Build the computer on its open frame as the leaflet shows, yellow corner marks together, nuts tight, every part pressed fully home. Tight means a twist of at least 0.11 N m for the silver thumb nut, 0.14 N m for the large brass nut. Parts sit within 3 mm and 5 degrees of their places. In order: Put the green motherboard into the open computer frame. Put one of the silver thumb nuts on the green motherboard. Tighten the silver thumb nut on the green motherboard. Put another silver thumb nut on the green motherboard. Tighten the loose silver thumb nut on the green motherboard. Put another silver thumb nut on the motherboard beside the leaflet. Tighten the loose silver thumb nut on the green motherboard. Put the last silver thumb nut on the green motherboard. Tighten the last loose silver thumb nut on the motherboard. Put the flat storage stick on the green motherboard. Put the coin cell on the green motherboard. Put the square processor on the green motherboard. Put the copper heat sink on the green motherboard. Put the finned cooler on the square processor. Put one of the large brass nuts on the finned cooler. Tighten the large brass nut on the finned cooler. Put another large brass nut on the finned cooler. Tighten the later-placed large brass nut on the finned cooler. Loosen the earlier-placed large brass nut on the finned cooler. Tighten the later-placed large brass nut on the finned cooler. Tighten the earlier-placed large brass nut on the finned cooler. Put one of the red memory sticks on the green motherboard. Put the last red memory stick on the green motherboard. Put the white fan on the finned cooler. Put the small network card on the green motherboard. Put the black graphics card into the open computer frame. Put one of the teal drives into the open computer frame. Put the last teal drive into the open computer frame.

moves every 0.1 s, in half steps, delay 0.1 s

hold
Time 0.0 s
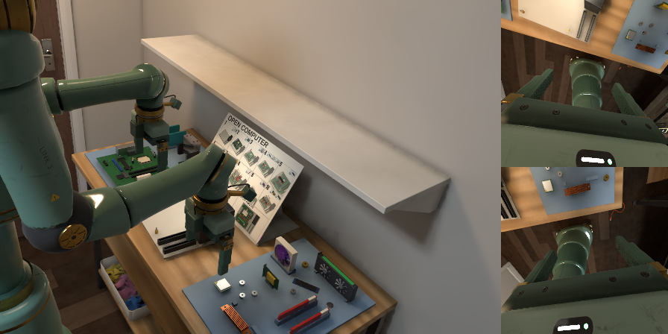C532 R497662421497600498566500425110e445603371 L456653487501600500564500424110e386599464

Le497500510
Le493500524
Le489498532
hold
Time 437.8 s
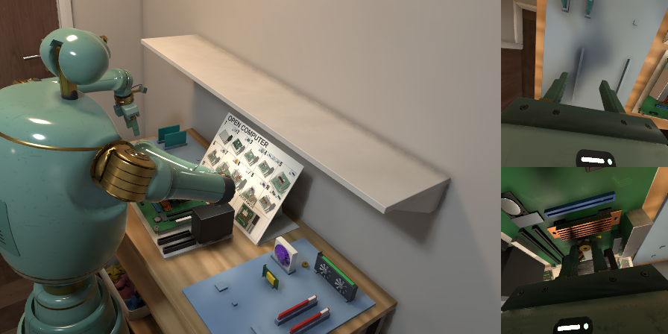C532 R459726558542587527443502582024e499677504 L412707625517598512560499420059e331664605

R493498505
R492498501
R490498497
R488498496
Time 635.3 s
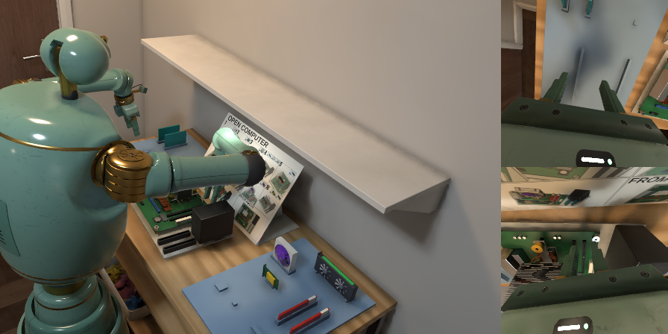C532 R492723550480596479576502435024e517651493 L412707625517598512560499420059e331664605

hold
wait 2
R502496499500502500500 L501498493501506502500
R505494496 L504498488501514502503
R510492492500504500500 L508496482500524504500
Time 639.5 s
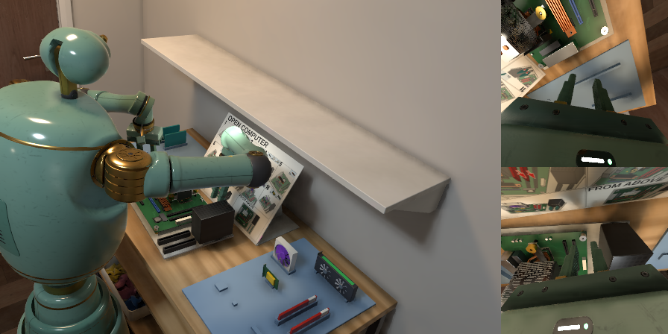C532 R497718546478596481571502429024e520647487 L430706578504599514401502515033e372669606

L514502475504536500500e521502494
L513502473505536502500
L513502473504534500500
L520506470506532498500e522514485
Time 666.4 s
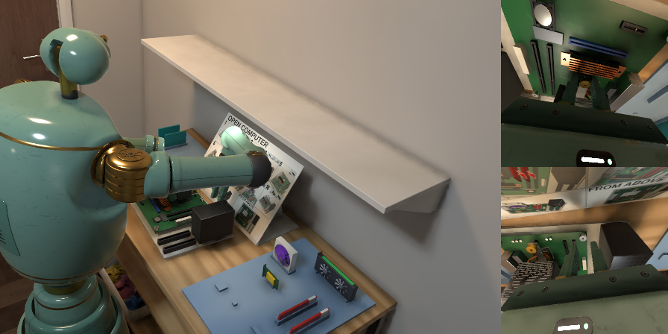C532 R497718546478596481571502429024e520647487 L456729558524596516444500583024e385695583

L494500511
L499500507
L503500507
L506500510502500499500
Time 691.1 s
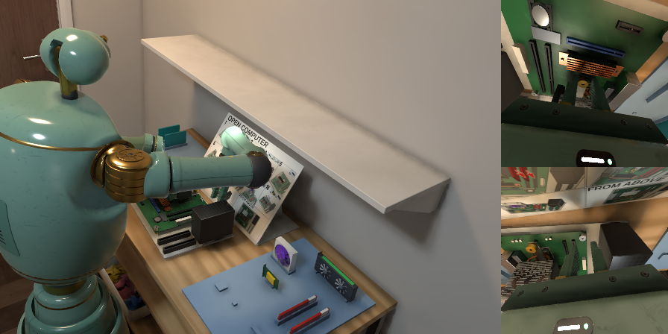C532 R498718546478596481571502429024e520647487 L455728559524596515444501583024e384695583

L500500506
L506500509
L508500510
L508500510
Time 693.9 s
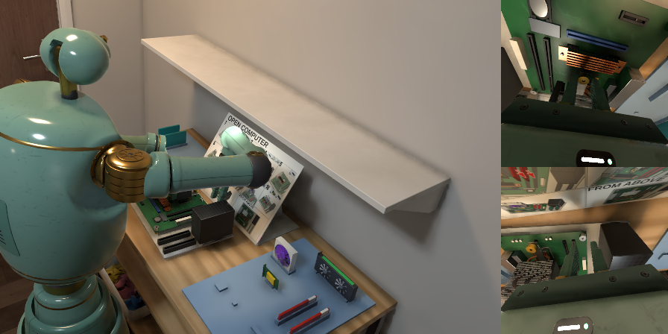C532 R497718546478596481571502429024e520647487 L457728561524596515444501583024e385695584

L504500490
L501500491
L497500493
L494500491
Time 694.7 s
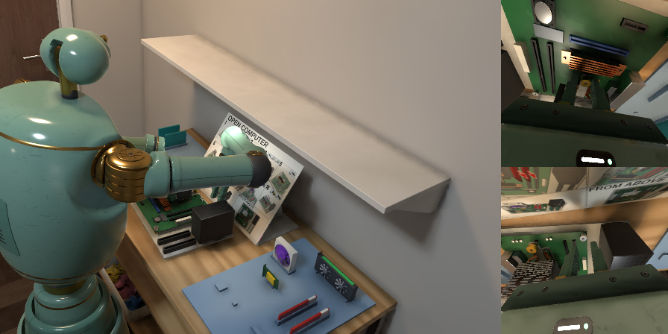C532 R497718546478596481571502429024e520647487 L456728559524596516444500583025e386695583

L492500501e491506499
L492500507
L493500509
L497500508
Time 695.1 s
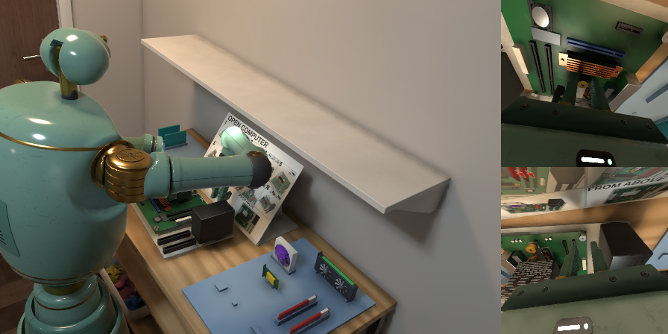C532 R497718546478596481571502429024e520647487 L455728559524596516444501583024e384696583

L502500506
L506500509
L508498510
L508498510
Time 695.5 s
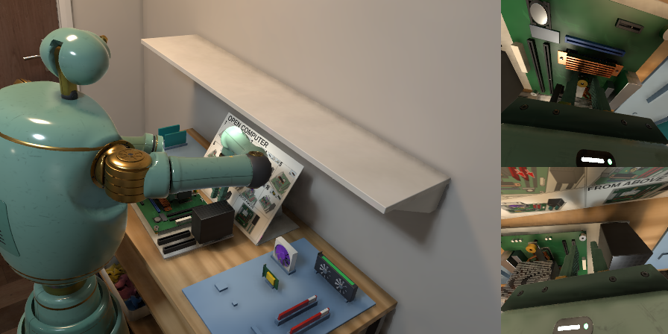C532 R497718546478596481571502429024e520647487 L455728560524596515444501583025e384696584

L508498510
L508498503
L506498498
L501500493
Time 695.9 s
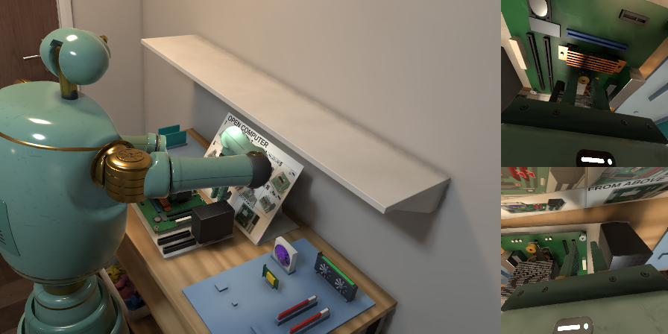C532 R497718546478596481571502429024e520647487 L457728561524596515444501583024e385695584

L497500493
L493498494
hold
L497500497
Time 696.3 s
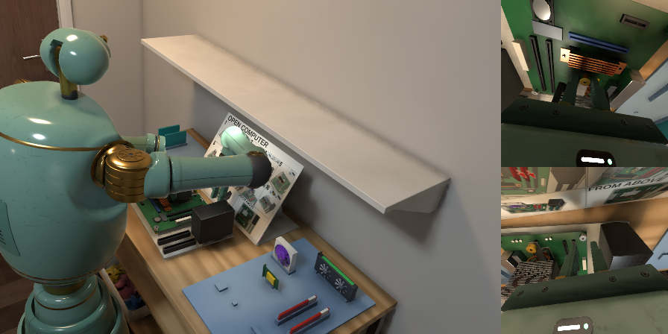C532 R497718546478596481571502429024e520647487 L457728559524596516444501583024e385695583

L497500499
hold
hold
hold
L497486497500500500503
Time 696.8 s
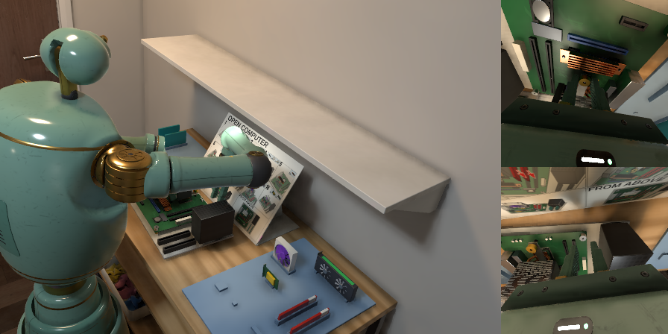C532 R497718546478596481571502429024e520647487 L456728559524596516444501583024e385695583

L491474495
L480474488
L471480481
R495500504500502500500 L468482480e496496506
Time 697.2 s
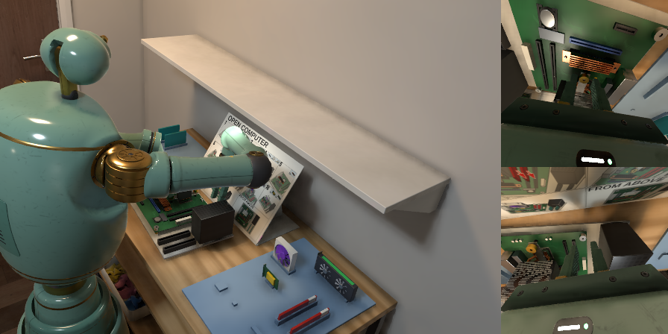C532 R497718546478596481571502429024e520647487 L453723557524596516444501583027e386693585

R492500512500504500504 L467482481
R486500519498506501500 L466484479
R481498523498508501500 L468484480e507472523
R481498527500508500500 L474486484
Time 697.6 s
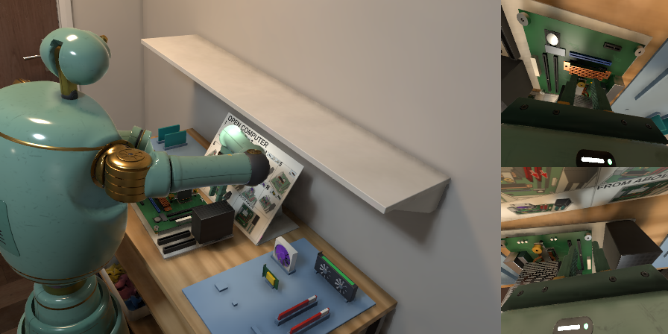C532 R495719549477595481568502427028e519648490 L446720553525596516444501583027e385692587

R481500527501508502500 L482490488e510472520
R479500528499508503500 L491494493
R479500528498508501500
R479500528500508500500
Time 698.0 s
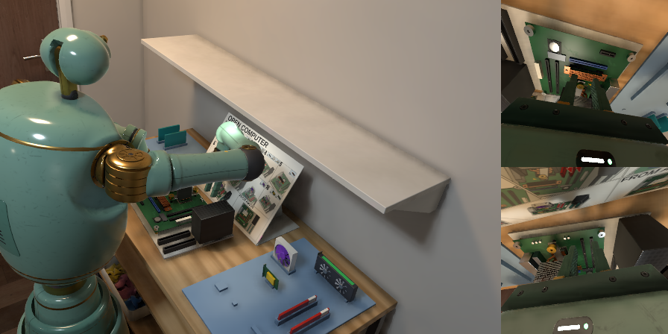C532 R491719555475595481564502423028e516648495 L443718551524596516444501583027e386686591

R479500528501508502500
R481500527501508502500
R481500527500508500500
R474504527500506500500
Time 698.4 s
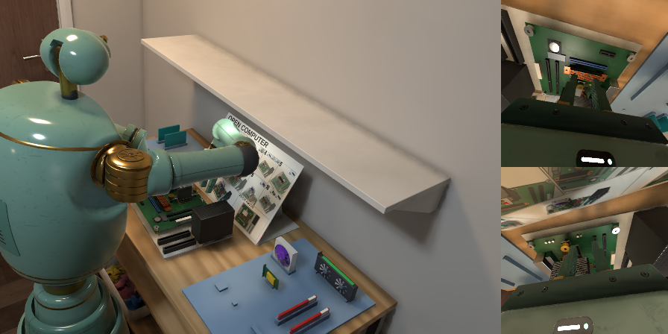C532 R486719561473595483559502419028e512649501 L443718551524596516444501583027e386686592

R471510524
R482508514
R491502506
R484506509
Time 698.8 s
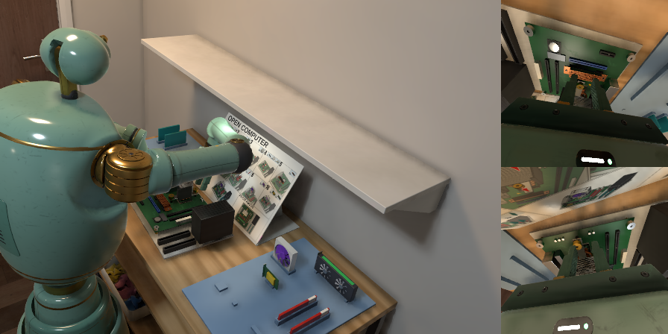C532 R482720565473595483557502418028e508650506 L443718551524596515444501583027e386686592

R474514515
R478524511
R490528502
R497518497
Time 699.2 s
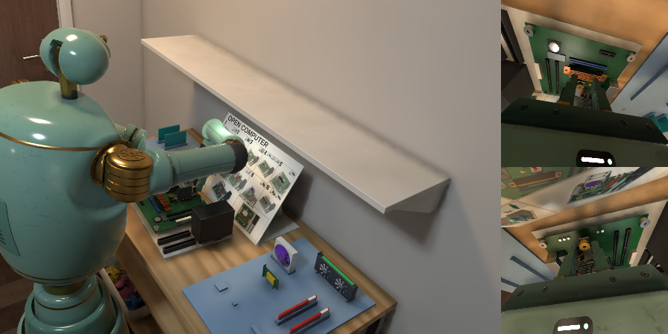C532 R478725568473595483557502418028e505652509 L443718551524596515444501583027e386686592

hold
hold
R500500500
hold
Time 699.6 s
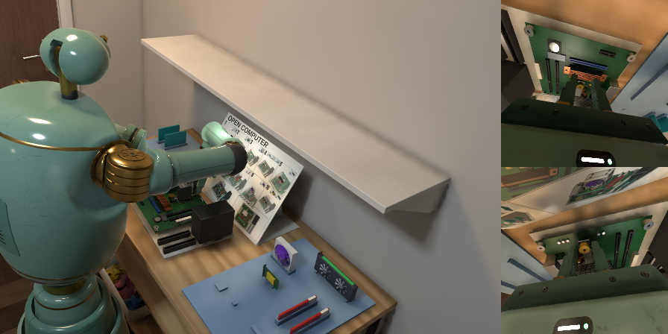C532 R477726567473595483557502418028e505654509 L443718551524596515444501583027e386686592

hold
hold
R500498500500500500496
hold
R497498499
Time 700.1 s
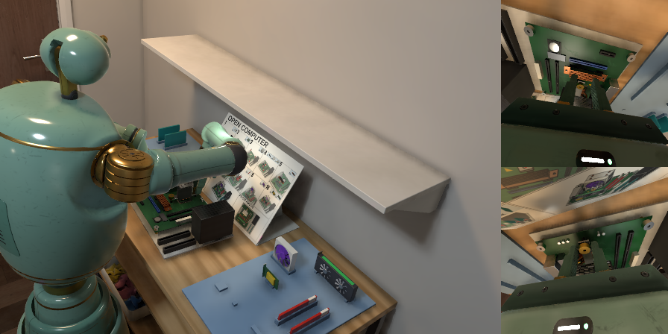C532 R478726567472595483557502418024e505654509 L443718551524596515444501583027e386686592

R494498496
R491498495
R491498495
R495498493
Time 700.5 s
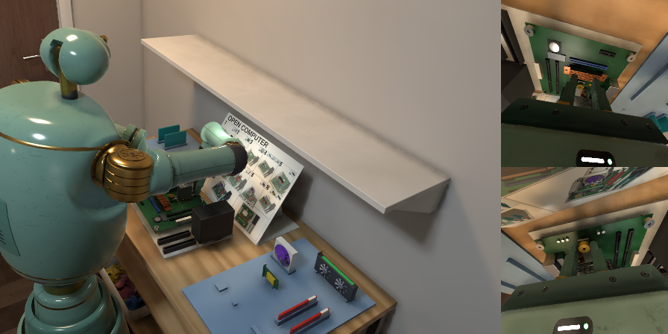C532 R476726567472595483557502418024e505654508 L443718551524596515444501583027e386686592

R501500491
R506500493
R509500496
R513500501
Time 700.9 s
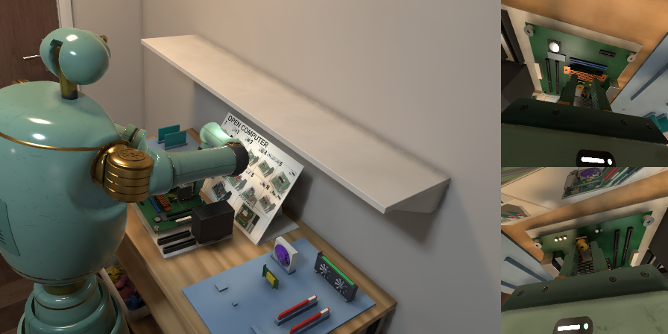C532 R476726566472595483557502418025e506653508 L443718551524596515444501583027e386686592

R517500504
R519500503
R517500504
R510502504
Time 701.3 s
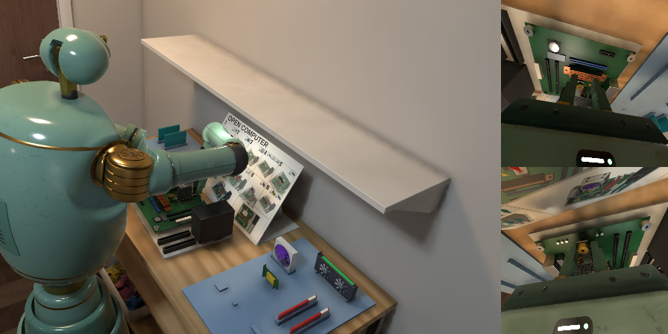C532 R478726567472594483557503418025e506654508 L443718551524596515444501583027e386686592

R505500507
R499500509
R494500511
R490500508
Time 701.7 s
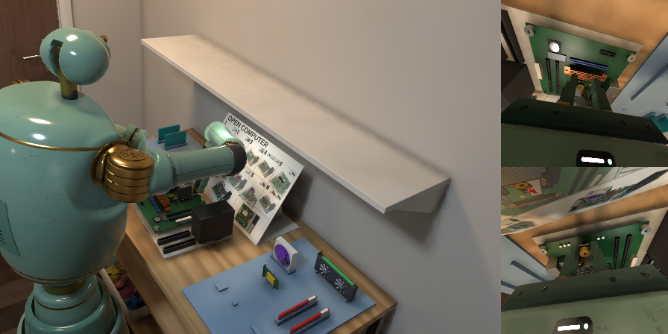C532 R480726569472595483557502418024e504654509 L443718551524596516444501583027e386686592

R492498501
R488498496
R483498496
R481498495
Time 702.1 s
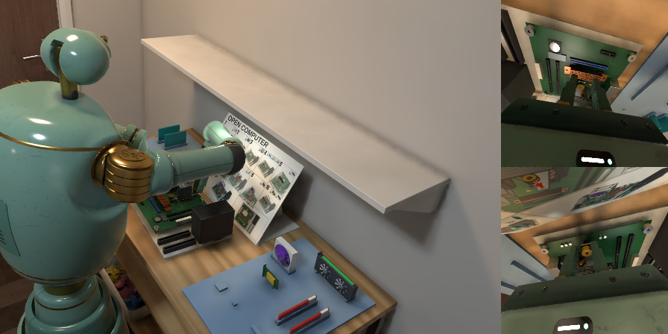C532 R479726569473595483557501418025e504654510 L443718551524596515444501583027e386686592

R481498495
R487498494
R494498491
R501498491
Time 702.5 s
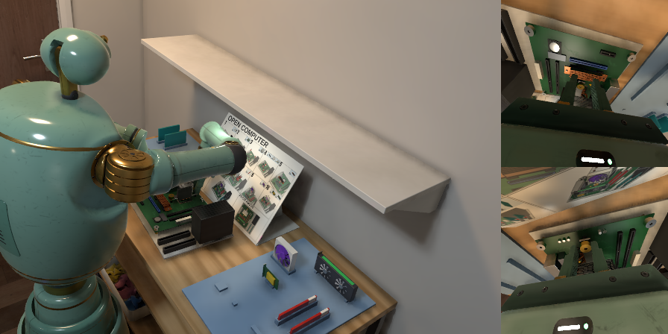C532 R476726567473595483557501418025e504654509 L443718551524596515444501583027e386686592

R504500490
R505500491
R507500497
R512498502
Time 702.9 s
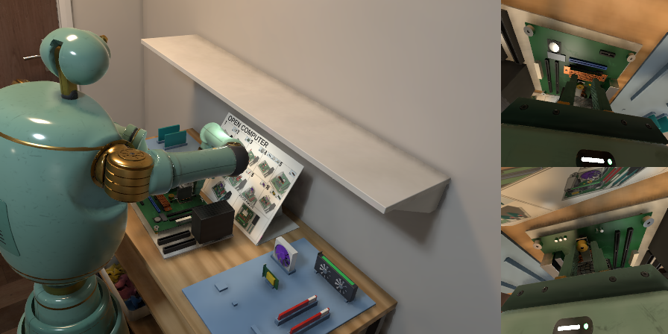C532 R476726566472595483557502418025e506654508 L443718551524596515444501583027e386686592

R517498504
R517498504
R516500502
R512500504
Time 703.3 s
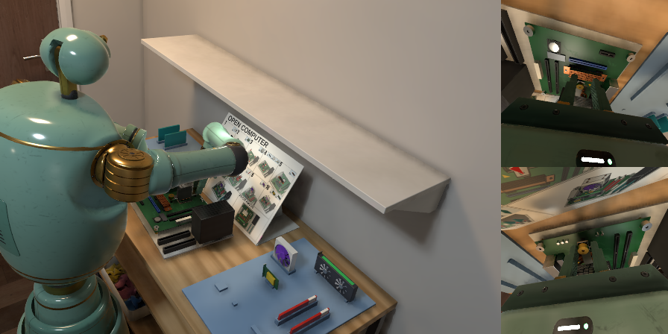C532 R478726567472595483557502418025e506654508 L443718551524596515444501583027e386686592

R505500507
R499500509
R494500511
R490498508
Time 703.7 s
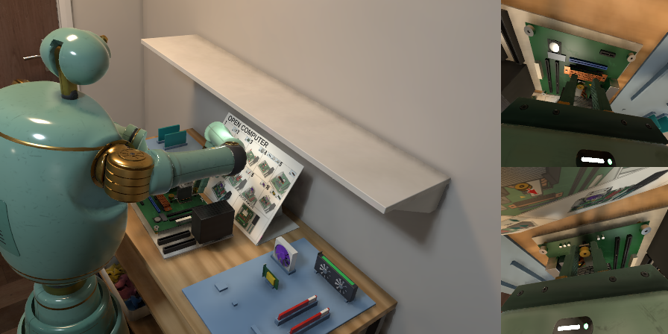C532 R480726569472595483557502418024e504654509 L443718551524596516444501583027e386686592

R492498501
R488498496
R483498494
R483498494
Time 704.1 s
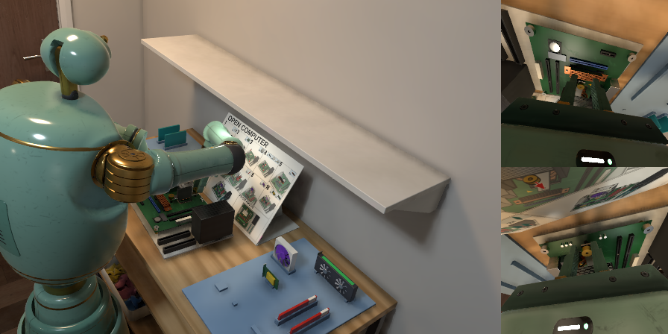C532 R479726569473595483557501418025e504654510 L443718551524596516444501583027e386686592

R483498494
R486498493
R494498491
R501498491
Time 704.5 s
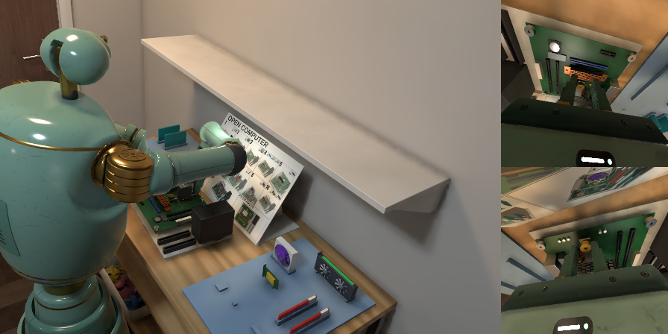C532 R476726567473595483557501418024e505654509 L443718551524596515444501583027e386686592

R506500489
R507500491
R507500497
R512500502
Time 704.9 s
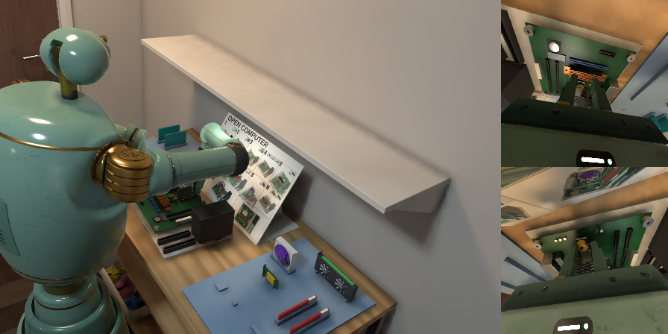C532 R476726566472595483557502418025e506654507 L443718551524596515444501583027e386686592

R517500504
R517500504
R517500504
R512500504
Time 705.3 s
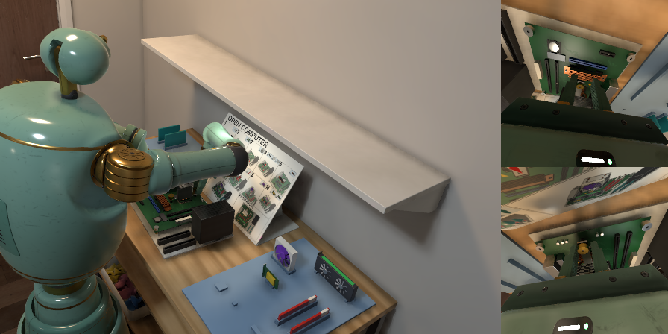C532 R478726567472594483557503418025e506654508 L443718551524596515444501583027e386686592

R507500506
R500500506
R495500509
R492498507
